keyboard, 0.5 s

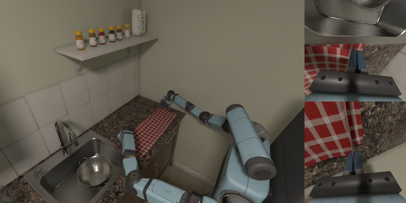R 171 952 1401, -33 92 20, -78 -39 49, 2. L -183 948 855, -32 93 20, -78 -38 49, 2. Camera 1921, 3 54 84, 100 -6 0

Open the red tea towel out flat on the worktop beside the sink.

R> a18 f18 w7 i2 j3 x1 L> a25 f17 w13 i1 j2 x1
